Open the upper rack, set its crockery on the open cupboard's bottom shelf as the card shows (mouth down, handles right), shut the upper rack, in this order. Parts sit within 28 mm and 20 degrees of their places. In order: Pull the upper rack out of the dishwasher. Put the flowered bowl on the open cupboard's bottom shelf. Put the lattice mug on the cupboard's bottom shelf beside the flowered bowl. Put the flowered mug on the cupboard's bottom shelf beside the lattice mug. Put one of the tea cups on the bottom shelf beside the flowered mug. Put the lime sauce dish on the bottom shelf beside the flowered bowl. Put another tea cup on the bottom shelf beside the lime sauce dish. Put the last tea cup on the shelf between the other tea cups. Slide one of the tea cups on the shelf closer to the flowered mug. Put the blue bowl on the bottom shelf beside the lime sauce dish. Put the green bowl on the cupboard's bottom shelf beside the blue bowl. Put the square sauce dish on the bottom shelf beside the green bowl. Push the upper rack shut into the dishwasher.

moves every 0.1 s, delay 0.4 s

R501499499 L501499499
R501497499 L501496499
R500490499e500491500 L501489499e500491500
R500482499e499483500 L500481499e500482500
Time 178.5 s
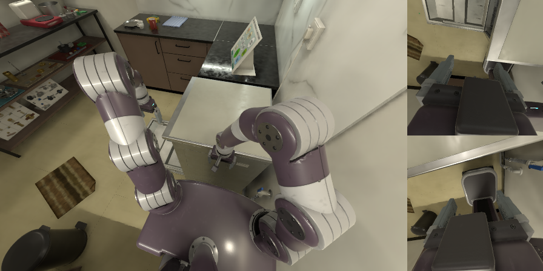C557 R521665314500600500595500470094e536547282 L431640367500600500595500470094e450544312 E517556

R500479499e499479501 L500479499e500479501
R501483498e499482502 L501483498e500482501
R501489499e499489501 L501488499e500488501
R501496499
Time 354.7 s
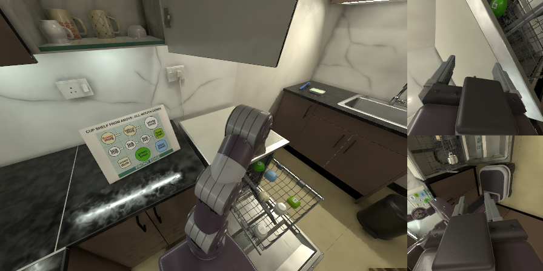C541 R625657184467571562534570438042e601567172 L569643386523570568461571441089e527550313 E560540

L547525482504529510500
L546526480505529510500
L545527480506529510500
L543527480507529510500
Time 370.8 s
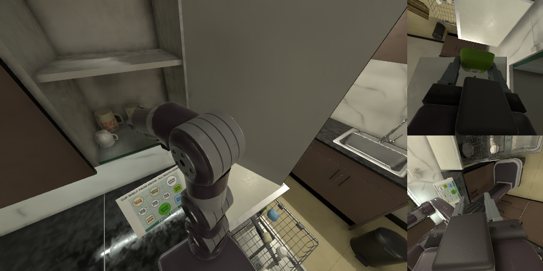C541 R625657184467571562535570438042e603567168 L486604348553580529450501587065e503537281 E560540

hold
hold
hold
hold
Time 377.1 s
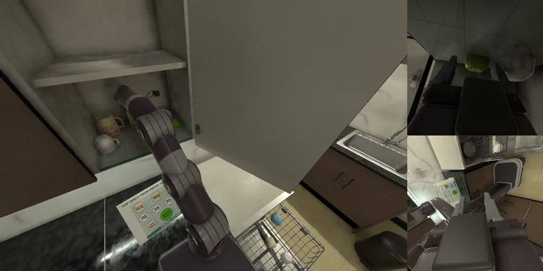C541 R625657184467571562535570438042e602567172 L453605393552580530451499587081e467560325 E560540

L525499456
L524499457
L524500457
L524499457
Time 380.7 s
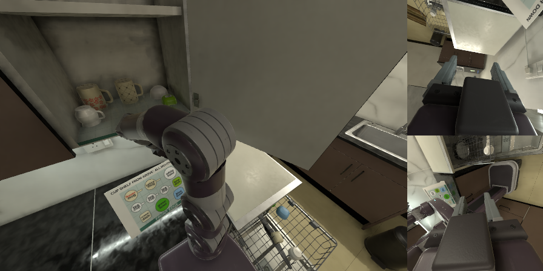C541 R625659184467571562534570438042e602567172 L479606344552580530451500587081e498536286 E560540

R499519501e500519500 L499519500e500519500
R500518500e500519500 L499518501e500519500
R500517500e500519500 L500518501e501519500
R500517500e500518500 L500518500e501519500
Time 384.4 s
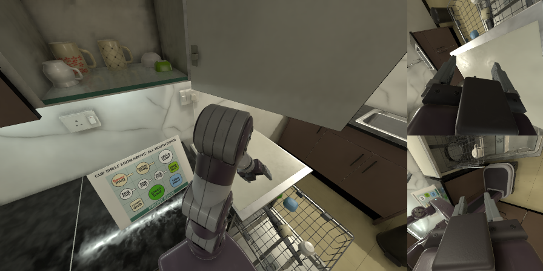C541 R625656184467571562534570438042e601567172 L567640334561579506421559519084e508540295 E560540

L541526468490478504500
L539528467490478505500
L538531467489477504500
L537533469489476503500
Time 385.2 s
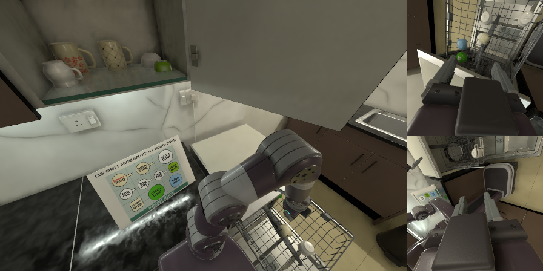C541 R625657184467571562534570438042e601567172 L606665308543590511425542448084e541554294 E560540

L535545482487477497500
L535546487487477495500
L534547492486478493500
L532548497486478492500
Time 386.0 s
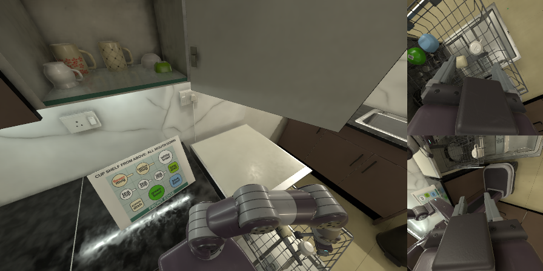C541 R624657185467571562534570438042e600567172 L637705291539592504482512402084e572593286 E560540

Re502501499 L501526501e498531502
Re502501500 L500519500499500498500e499522501
L500510501e499512500
hold
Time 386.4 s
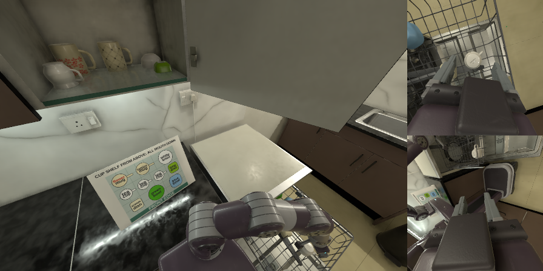C541 R624657184467571562535570438042e600567172 L645724292545589503504501400084e577615288 E560540

hold
hold
hold
hold
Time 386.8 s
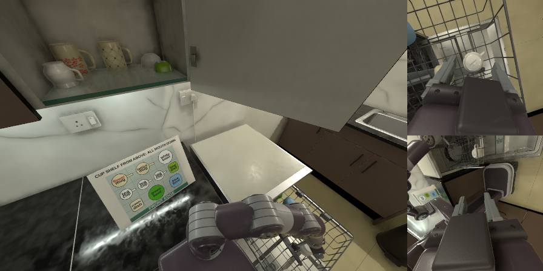C541 R624657184467571562534570438042e601566172 L645731292546589502505500400084e576625288 E560540

L498499501
L497499502
hold
hold
hold
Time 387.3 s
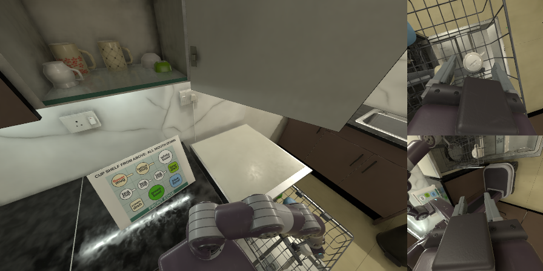C541 R624657184467571562534570438042e601566172 L646731292547588502504500400084e576625288 E560540

L502504500
L504510501
L504514501
L504516501
Re501500500 L502517500501499499500e505517499
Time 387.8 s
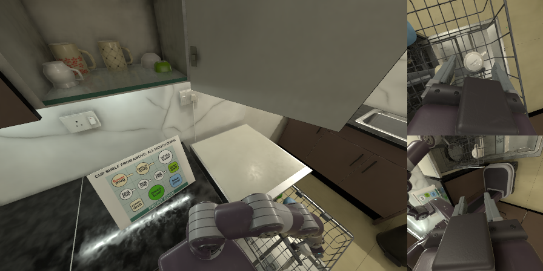C541 R624657184467571562534570438042e601566172 L645731293547588502504500400084e575626289 E560540

Re501499500 L500517500e503517499
Re501499499 L499518500e498521499
L499517500e495524499
Re501501500 L499515500e495520500
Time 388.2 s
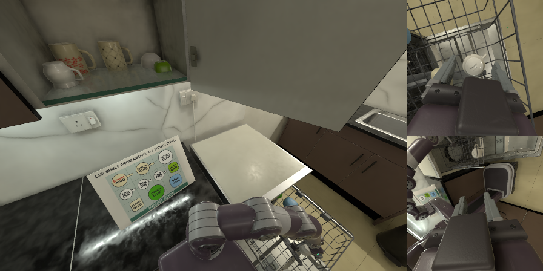C541 R624657184467571562534570438042e600566172 L647737293546589502504500400084e576633289 E560540

L499511500
L498506501
hold
hold
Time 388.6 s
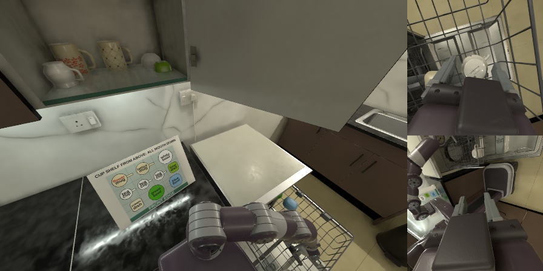C541 R624657184467571562534570438042e601566172 L648746293547588503505501400084e576641288 E560540

hold
L500498500499501500460
L500498499499501500460
L499499499499500500460
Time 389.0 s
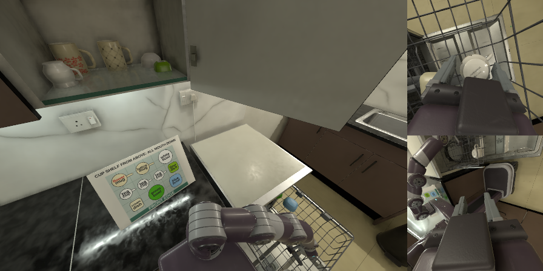C541 R624657184467571562534570438042e601566172 L648749293547588503505501400084e575645288 E560540

L499499500500500500490
L499499501500500500490
L499499500500500500490
hold
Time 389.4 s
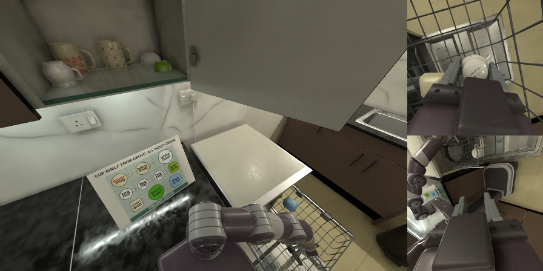C541 R624657184467571562534570438042e601566172 L648749293547588502504500400063e575645288 E560540

hold
L499492501
L499483501
L499474501
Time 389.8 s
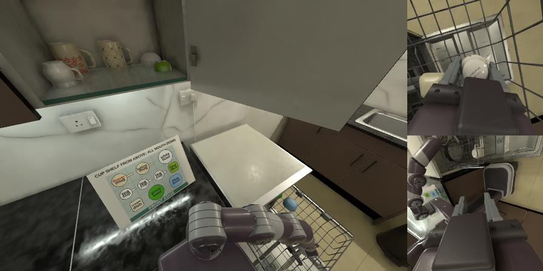C541 R624657184467571562534570438042e601566172 L648749293547588502504500400063e575645288 E560540

L498468501
L499461501
L498457501
L497454500
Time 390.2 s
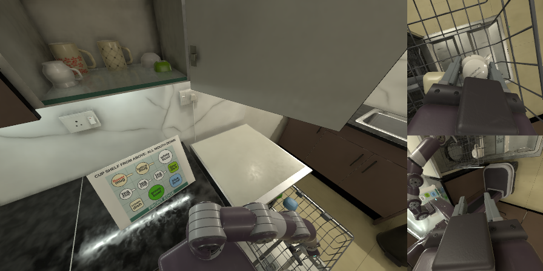C541 R624657184467571562534570438042e601566172 L648744293547588502505500400063e576641288 E560540

L494453498
L487451495500500501500
Re501502500 L479448492e497439495
Re500502500 L471448491500500502500e492438494
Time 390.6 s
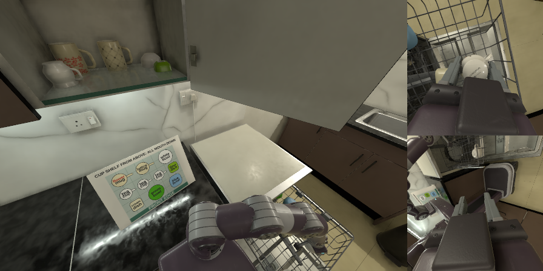C541 R624657184467571562534570438042e601566172 L648727293547588502505500400063e578624288 E560540

L467447493
L464448498500501500500
L463449502
L462450507499501499500
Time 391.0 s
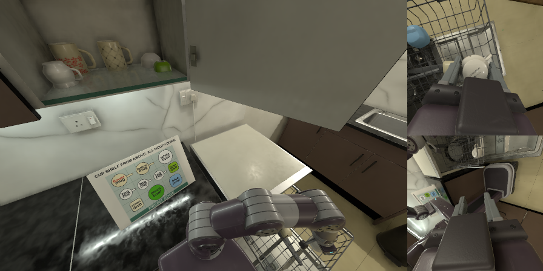C541 R624657184467571562534571438042e601566172 L641705289546588503505500400063e576600287 E560540

L462451513498501498500
L463453519498501496500
L464455522498501495500
L465456526498500494500
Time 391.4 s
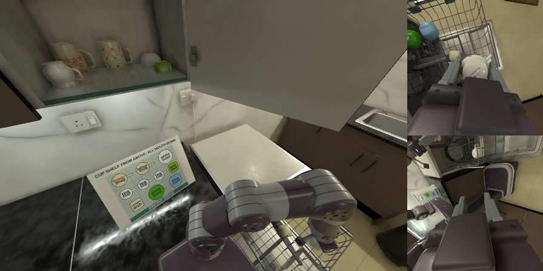C541 R624657184467571562534570438042e601566172 L626683289547588503504501400063e564576285 E560540

L466457530497498493500
L467459534497497492500
L467461537497497492500
L466463538497497492500e454485502
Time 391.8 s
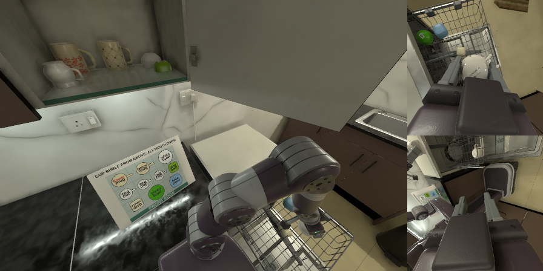C541 R625657184467571562534570438042e601566172 L610662297554584500502498400063e547556290 E560540

Re499500501 L464465538497496492500e454491495
L461467538498494494500
L457470537498493495500
L455474535497493497500
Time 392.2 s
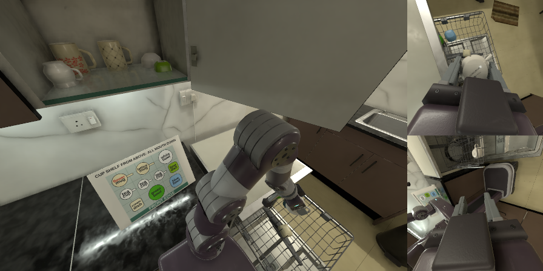C541 R625657184467571562534570438042e601566172 L596644312564577498506493400063e527543295 E560540

L453476533497493499500
L448479531497491500500
L445481528497490502500
L444482524497490503500
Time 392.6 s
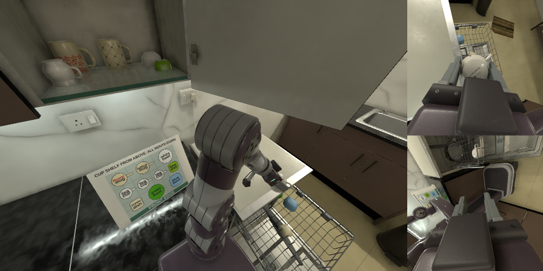C541 R625656184467571562534570438042e601565172 L579629328572570501513488402063e510539292 E560540

L443484521496489504500
L441484518496487505500
L440484515496487506500
L439484511495486506500
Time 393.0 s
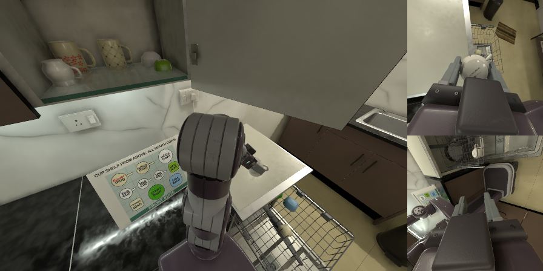C541 R625656184467571562534570438042e601566172 L555620341571570507526483405063e503537285 E560540

L438484507495485507500
L438483504496485507500
L438482502497484507500
L439481499497483508500
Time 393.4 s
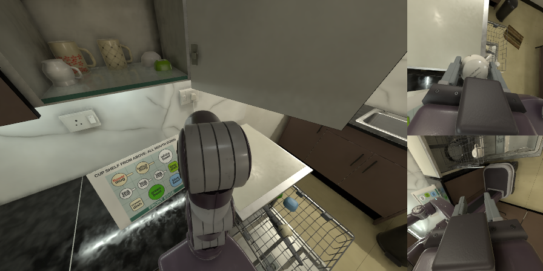C541 R625656184467571562534570438042e601565172 L529613348564575515544480413063e502537280 E560540

L439479496497482508500
L438477494498482508500
L440476493499482508500
L441474493500482509500
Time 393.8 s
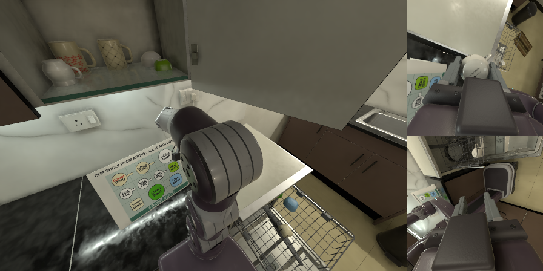C541 R625656184467571562534570438042e601565172 L502605349553581526566481427063e505537278 E560540

L443474492501483510500
L453477493502486509500
L465481494502489507500
L480489497501494505500
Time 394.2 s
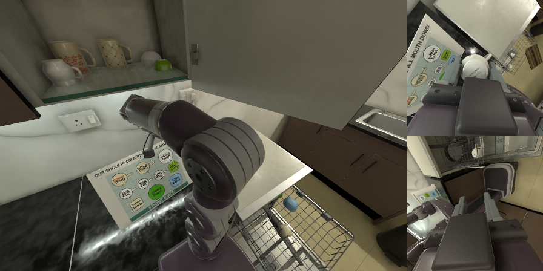C541 R625656184467571562534570438042e601565172 L476594346535586536585488448063e506537279 E560540

L493497500500498502500
hold
hold
L499499500
